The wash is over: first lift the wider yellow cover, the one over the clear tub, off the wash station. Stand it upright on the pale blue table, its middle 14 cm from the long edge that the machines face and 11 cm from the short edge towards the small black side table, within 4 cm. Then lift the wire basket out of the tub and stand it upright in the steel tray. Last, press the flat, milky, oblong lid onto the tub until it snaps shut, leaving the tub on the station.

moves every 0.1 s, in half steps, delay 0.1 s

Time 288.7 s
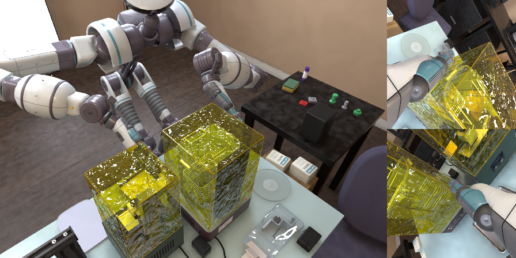C543 R469678432590530532510557418034t573628592i538674624m506690626e306629467 L512656424457531415421442518034t572372592i537326624m506310626e571687548

R562462426507500505500 L503510482493500495500
R564464428507500505500 L504512480493500495500
R566464426507502507500e590600429 L504512478493500495500
R566462426505502507500e597580432 L505512481493500495500
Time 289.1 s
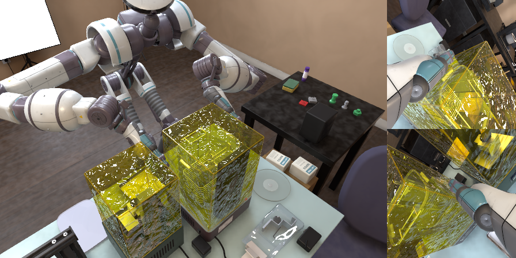C543 R481670417588532534507562422034t573628592i538674624m506690626e319651452 L513658420458529414419446521034t572372592i537326624m506310626e570689548

R566462428505502507500 L503510482493500495500
R563466432505500505500 L503512482493500495500e498506500
R552474448506500503500 L499506482494500497500e498502498
R538482470504500501500 L495504485496502499500e496504497
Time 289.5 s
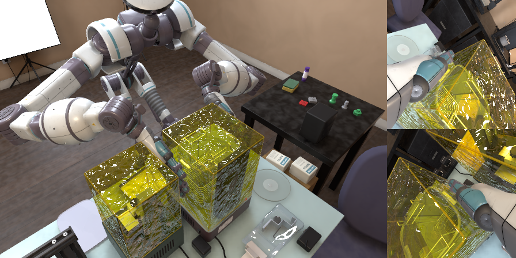C543 R494663403587535536505566425034t573628592i538674624m506690626e340665439 L514660416459527413417450524034t572372592i537326624m506310626e570690548

R525488496504498499500i500503496 L486500489496504501500e493506495
R518492511503496496500i501503496 L479496490495506503500i500497496e493506495
R517496517503496494500i502501498 L476496488495508503500t499499500
R520496522503494494500i502500498 L472498485497510504500i501500498
